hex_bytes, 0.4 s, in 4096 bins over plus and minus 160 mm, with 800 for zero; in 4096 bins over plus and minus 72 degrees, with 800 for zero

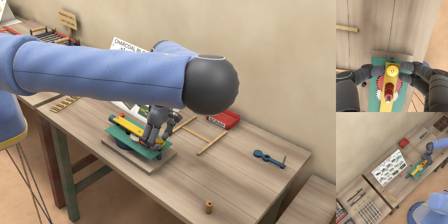R -1 791 962, 0 100 0, -60 0 -80, 35, tips 0 -30 158, 15 28 160, -15 28 160. Base. Camera 889, 2 56 83, 100 -4 0

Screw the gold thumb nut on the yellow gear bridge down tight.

8008058028007FE395C5B800800800800800800800800800800800800
